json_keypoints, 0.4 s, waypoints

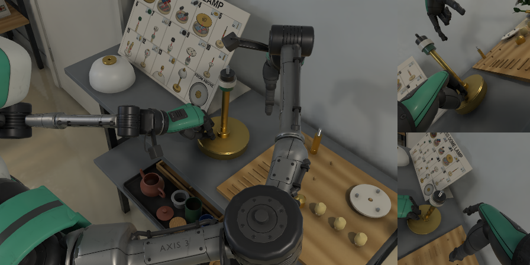R 623 -217 202, 0 -1 -100, 87 49 0, 96, tips 15 -12 123, 24 104 125, 6 106 125, -10 40 66, -21 39 59. L 565 -94 21, 46 -24 -86, -76 40 -51, 0, tips 9 -54 119, 16 -58 127, 6 -44 70, -10 -42 61, -21 -40 56. Base. Camera -13 -540 770, 55 45 -71, 64 -77 1
{"right": {"points": [622.7, -216.1, 322.4, 572.5, -245.4, 202.5, 673.4, -188.2, 202.4], "thumb": [15.0, -12.0, 122.8], "index": [23.6, 104.0, 124.9], "middle": [6.5, 106.2, 124.9], "ring": [-10.0, 40.0, 66.2], "little": [-21.2, 39.1, 59.3]}, "left": {"points": [510.1, -65.2, 123.6, 557.1, -89.8, 15.5, 572.3, -97.7, 25.8], "thumb": [9.2, -53.8, 118.8], "index": [15.5, -58.0, 127.2], "middle": [6.5, -44.4, 69.5], "ring": [-9.8, -41.5, 61.2], "little": [-21.1, -40.0, 55.9]}, "base": [0.0, 0.0, 0.000]}

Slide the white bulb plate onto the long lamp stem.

{"right": {"points": [631.7, -272.8, 288.6, 580.8, -301.8, 168.9, 682.4, -245.9, 168.3], "thumb": [15.2, -12.4, 122.7], "index": [23.7, 105.9, 124.6], "middle": [6.4, 106.4, 124.8], "ring": [-10.1, 40.2, 65.6], "little": [-21.0, 39.2, 59.4]}, "left": {"points": [515.9, -65.8, 104.4, 559.2, -88.2, -5.8, 575.1, -96.4, 4.0], "thumb": [15.5, -47.7, 122.4], "index": [18.0, -41.7, 122.2], "middle": [6.5, -43.9, 69.3], "ring": [-10.0, -41.5, 60.7], "little": [-20.7, -40.0, 56.1]}, "base": [-0.2, 0.0, 0.000]}
